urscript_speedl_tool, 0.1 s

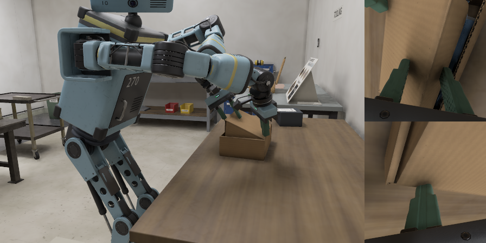R 294 285 1028, 22 93 29, -23 -23 94, 0. L 195 258 1132, 51 84 -20, -78 54 30, 42. Base. Camera 378, 0 23 97, 100 1 0

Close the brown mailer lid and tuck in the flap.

speedl(in_tool([0.000, 0.000, 0.000, 0.00, 0.00, 0.00]), a=5) # right
rq_move(246) # right
speedl(in_tool([-0.001, 0.014, 0.016, 0.17, -0.02, -0.03]), a=5) # left
rq_move(158) # left
set_base([0.000, 0.000, 0.00])
